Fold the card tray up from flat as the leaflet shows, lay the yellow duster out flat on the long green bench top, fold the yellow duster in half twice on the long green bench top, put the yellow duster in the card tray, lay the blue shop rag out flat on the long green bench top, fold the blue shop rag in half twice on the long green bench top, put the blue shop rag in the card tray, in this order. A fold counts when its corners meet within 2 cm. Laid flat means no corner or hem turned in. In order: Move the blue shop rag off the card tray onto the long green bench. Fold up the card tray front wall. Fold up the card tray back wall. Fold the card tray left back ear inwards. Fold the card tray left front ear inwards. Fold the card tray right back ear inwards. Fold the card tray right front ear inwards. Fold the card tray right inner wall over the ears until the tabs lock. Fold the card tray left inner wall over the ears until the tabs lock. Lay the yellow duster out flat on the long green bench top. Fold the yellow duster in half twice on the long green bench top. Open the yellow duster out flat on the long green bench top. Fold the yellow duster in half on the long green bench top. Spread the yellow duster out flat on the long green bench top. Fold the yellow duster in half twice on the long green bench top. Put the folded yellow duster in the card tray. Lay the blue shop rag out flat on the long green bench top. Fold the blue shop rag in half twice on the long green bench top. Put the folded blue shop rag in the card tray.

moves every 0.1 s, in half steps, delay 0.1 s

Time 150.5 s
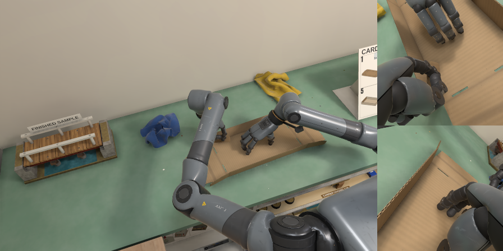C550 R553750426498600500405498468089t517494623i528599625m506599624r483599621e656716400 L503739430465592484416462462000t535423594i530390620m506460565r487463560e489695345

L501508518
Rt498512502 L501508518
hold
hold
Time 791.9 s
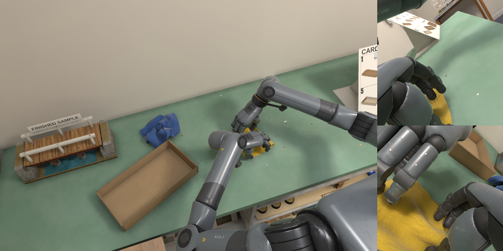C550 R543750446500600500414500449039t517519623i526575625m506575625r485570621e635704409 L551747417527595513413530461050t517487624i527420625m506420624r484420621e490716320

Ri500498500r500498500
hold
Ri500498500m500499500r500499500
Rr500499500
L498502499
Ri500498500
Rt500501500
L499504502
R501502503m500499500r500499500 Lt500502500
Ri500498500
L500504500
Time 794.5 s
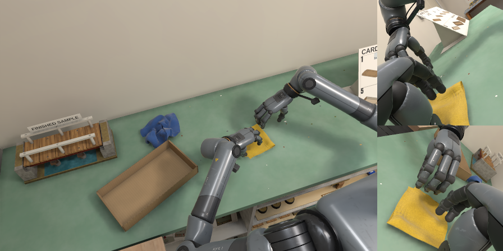C550 R568734444490599497406489467065t517506624i527588625m506588625r484588621e662708405 L543740418532591526428541444050t517487624i527420625m506420624r484420621e488716309

R561500467495520507500 L482496501505484493500
R556502469498518506500 L482496501505484493500
R546500472498516504500 L487496501504488495500
R535500478498512504500 L489498500502490496500
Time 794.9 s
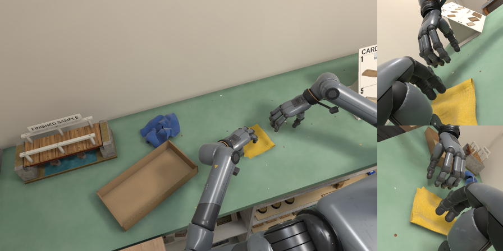C550 R581734437485599498403485481065t517506624i527588625m506588625r484588621e679711395 L539739418532589532436546438050t517487624i527420625m506420624r484420621e489718303

R523500486498508504500 L493500501501492498500
R511502494 L496502500
hold
hold
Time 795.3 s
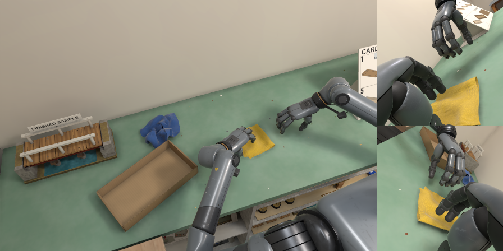C550 R585734435483598498403482486065t517506624i527588625m506588625r484588621e685712390 L538739418532588534440547435050t517487624i527420625m506420624r484420621e490718301

hold
R487500505501496498500t500505500i500498500m500496500r500496500 L490496498499504502500
R469502511500492496500t500511500i499492500m500490500r501491500 L479490493496506505500
R454504518500490494500t500513500i499490500m500488500r501488500 L466486493493510506500
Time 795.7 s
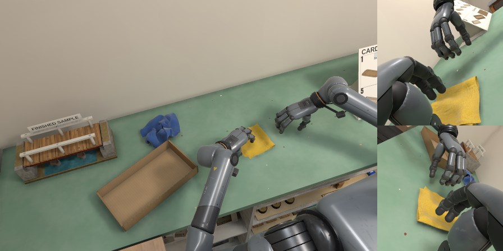C550 R583734435484599498403483484062t517508624i527587625m506586625r484586621e684712391 L536738418532589533438546436050t517487624i527420625m506420624r484420621e489718301

R444504520503488493500t500511500i499490500m500488500r501488500 L458482491493512506500
R440504520503486493500t500503500i500495500m500495500r500495500 L457480489494514508500
R440506520503484493500t500502500i499494500m500496500r500496500 L459480485494514508500
R442506519503484493500t500502500 L459482485492514508500
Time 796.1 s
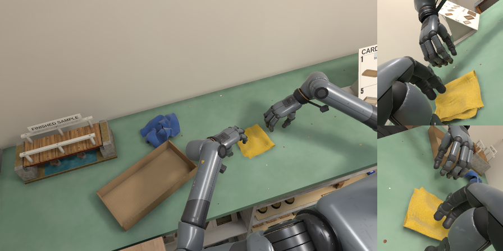C550 R571735440490599497404489474039t517519624i526576625m506574625r485574621e672710400 L528735415529592526430539440050t517487624i527420625m506420624r484420621e485712303

R440506519503486493500 L456486486492514508500
R440510519503488493500t500501500 L454488490492514508500
R441514517503488493500t500501500 L454490490495514507500
R443518513502490494500 L453492489495514507500
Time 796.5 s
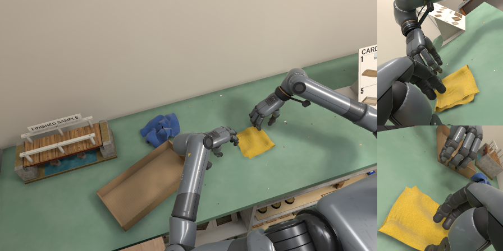C550 R558737444496600498407495464035t517521624i526572625m506572625r485573621e657707407 L518732412526595519422532446050t517487624i527420625m506420624r484420621e482707305

R444524509504492495500 L455496488495514507500
R454532507503494497500 L459496489496512505500
R467534506503494497500 L463496491496512505500
R481532503 L470498494497510503500
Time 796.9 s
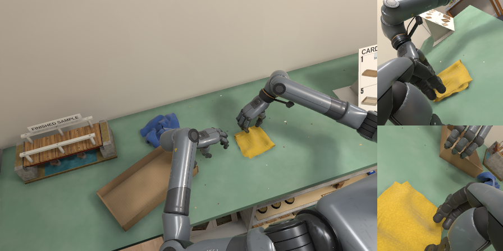C550 R547743446500600499409499458034t517521624i526572625m506572625r485572621e643705410 L508731410524596514416528453050t517487624i527420625m506420624r484420621e480704307

R491526501 L478498495498506504500
R496514498
hold
L500500500
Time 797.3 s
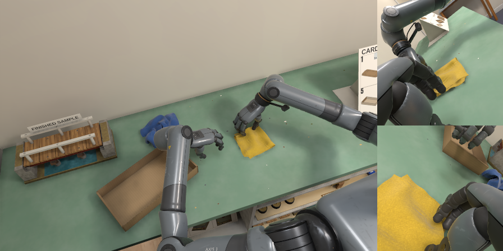C550 R545748446500600500410500457034t517521624i526572625m506572625r485572621e639705409 L504730409523597512414526456050t517487624i527420625m506420624r484420621e479703308

hold
hold
R500502500
R500508500
R500516500
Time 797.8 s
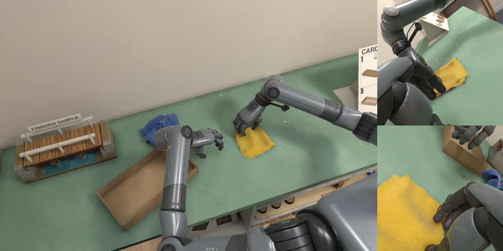C550 R545748446500600500410500457034t517521624i526572625m506572625r485572621e639705409 L504730409523597512414526456050t517487624i527420625m506420624r484420621e479703308

R500514500
R502510501
R502508501
hold
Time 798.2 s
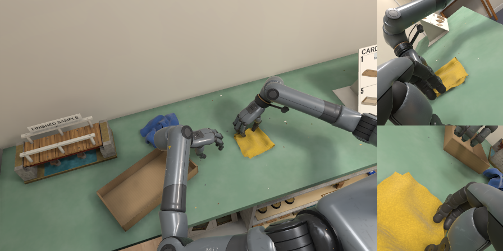C550 R545750446500600500410500457034t517521624i526572625m506572625r485572621e639706409 L504730409523597512414526456050t517487624i527420625m506420624r484420621e479703308

hold
Rt499498500i500503499m500503500r500502500
R502506501t499493500i501508499m500507500r499506500
R502504501t499492500i501509500
Rt499492500i501508500m500504500
R502504501t500493500i500505500 L500500500
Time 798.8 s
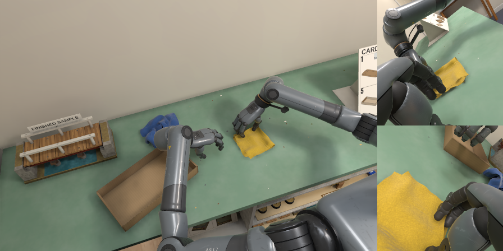C550 R545750446500600500410500457043t517518624i526577624m506577625r485577621e639706409 L504730409523597512414526456050t517487624i527420625m506420624r484420621e479703308

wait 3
Ri500502501
Rt500498500
hold
Rt501500500i500501500r500499500
